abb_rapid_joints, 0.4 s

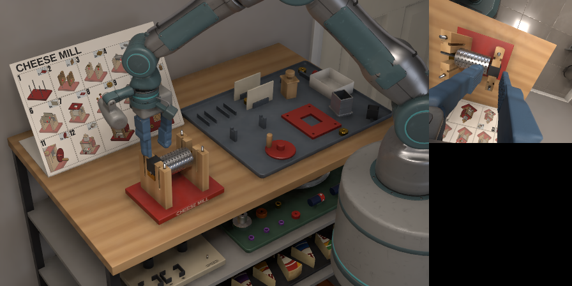R joints -48 38 91 0 51 44, 429 449 171, -1 0 -100, -7 100 0, 34. Torso joints 269. Base. Camera -759 1073 1165, 67 -46 -59, -56 -83 1
MoveAbsJ [-48.3,38.3,91.1,0.1,50.7,44.3], vmax, fine, tool0;
g_MoveTo 34.3;
Set_torso [269.0];
Set_base [0.0,0.0,0.0];

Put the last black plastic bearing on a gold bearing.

MoveAbsJ [-42.9,32.0,102.0,0.0,46.1,35.7], vmax, fine, tool0;
Set_base [0.0,-0.2,0.0];
